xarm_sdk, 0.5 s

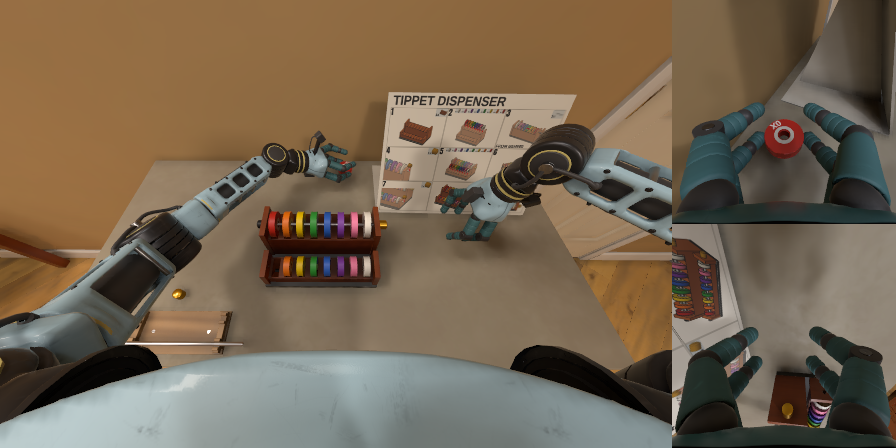R 396 -275 105, 10 17 -98, -99 1 -10, 52, tips 18 -34 131, 19 34 131, -19 33 131, -19 -34 131. L 640 -28 57, 37 -85 -38, -92 -40 0, 40, tips 19 28 131, 19 -28 131, -19 -29 131, -19 29 131. Base. Head 0 58. Camera 123 -1 540, 53 0 -85, 0 -100 0
right.set_servo_cartesian([396.4, -275.0, 104.9, -174.1, 10.0, -89.7])
right.set_gripper_position(399)
right.move_thumb(18.5, -34.4, 131.0)
right.move_index(18.6, 34.2, 130.9)
right.move_middle(-18.6, 33.5, 130.9)
right.move_ring(-18.6, -33.6, 131.0)
left.set_servo_cartesian([639.8, -28.4, 57.2, 179.9, -67.9, -66.4])
left.set_gripper_position(301)
left.move_thumb(18.6, 27.8, 130.9)
left.move_index(18.6, -28.0, 131.1)
left.move_middle(-18.6, -28.9, 131.2)
left.move_ring(-18.6, 29.1, 131.5)
base.move(0.0, 0.0, 0.0)
head.move(0.1, 58.1)

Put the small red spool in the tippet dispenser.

right.set_servo_cartesian([399.0, -292.3, 105.2, -174.2, 10.2, -91.0])
right.set_gripper_position(402)
right.move_thumb(18.5, -34.0, 131.1)
right.move_index(18.6, 34.9, 130.5)
right.move_middle(-18.6, 33.8, 131.0)
right.move_ring(-18.6, -33.9, 131.0)
left.set_servo_cartesian([639.7, -28.3, 57.1, 179.8, -67.9, -66.3])
left.move_thumb(18.6, 28.0, 131.5)
left.move_index(18.6, -27.8, 131.3)
left.move_middle(-18.6, -24.1, 130.4)
left.move_ring(-18.6, 24.0, 130.4)
base.move(-7.7, 5.4, 1.1)
